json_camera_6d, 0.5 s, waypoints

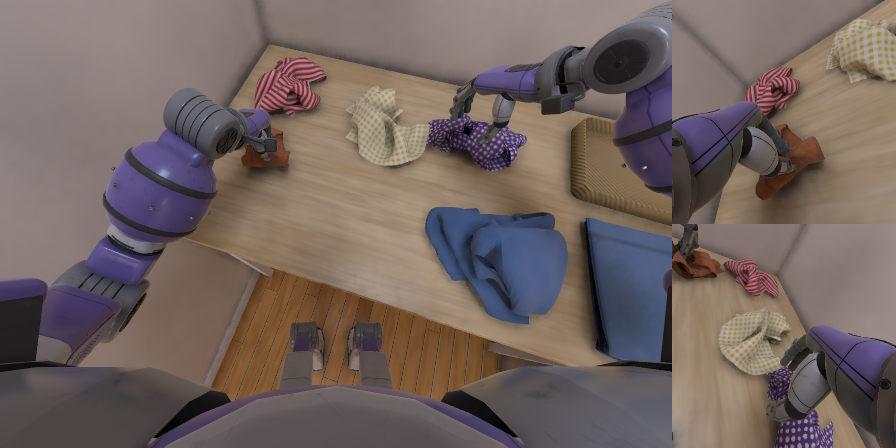R 261 -192 468, 0 37 93, -50 -81 32, 55, tips 15 12 124, 21 82 125, 4 82 125, -13 83 122. L -153 -162 538, 0 34 94, -8 94 -34, 3, tips 14 -36 126, 21 -53 126, 4 -54 125, -13 -48 122. Base. Head 0 69. Camera 1297, 0 -36 -93
{"right": {"position": [0.261, -0.192, 0.468], "rotation": [-0.866, 0.464, -0.185, -0.500, -0.806, 0.319], "gripper": 0.055, "thumb": [0.015, 0.012, 0.124], "index": [0.021, 0.082, 0.125], "middle": [0.004, 0.082, 0.125], "ring": [-0.013, 0.083, 0.122]}, "left": {"position": [-0.153, -0.162, 0.538], "rotation": [0.997, 0.072, -0.027, -0.077, 0.937, -0.341], "gripper": 0.003, "thumb": [0.014, -0.036, 0.126], "index": [0.021, -0.053, 0.126], "middle": [0.004, -0.054, 0.125], "ring": [-0.013, -0.048, 0.122]}, "base": [0.000, 0.000, 0.000], "head": [-0.001, 1.199]}

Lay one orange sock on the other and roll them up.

{"right": {"position": [0.261, -0.192, 0.468], "rotation": [-0.866, 0.464, -0.186, -0.500, -0.806, 0.319], "gripper": 0.055, "thumb": [0.015, 0.012, 0.124], "index": [0.021, 0.082, 0.125], "middle": [0.004, 0.083, 0.125], "ring": [-0.013, 0.083, 0.122]}, "left": {"position": [-0.160, -0.202, 0.521], "rotation": [1.000, -0.022, 0.008, 0.023, 0.900, -0.436], "gripper": 0.000, "thumb": [0.019, -0.070, 0.111], "index": [0.019, -0.032, 0.118], "middle": [0.004, -0.046, 0.121], "ring": [-0.012, -0.047, 0.121]}, "base": [0.000, 0.000, 0.000], "head": [0.000, 1.198]}
